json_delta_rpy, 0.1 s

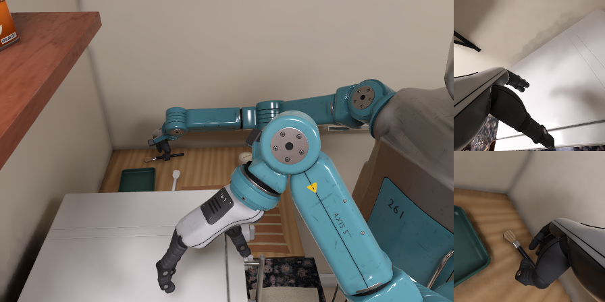R 455 -704 931, 4 -2 -100, 11 -99 2, 12, tips 18 28 107, 18 66 108, 7 44 74. L 549 -4 1262, 0 0 -100, -100 0 0, 96, tips 15 12 123, 21 -106 124, 4 -106 125. Base. Camera 652 301 1704, -32 -73 -60, -92 40 0

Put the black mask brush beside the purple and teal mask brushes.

{"right": {"position": {"x": 0.4, "y": -2.1, "z": -2.2}}}
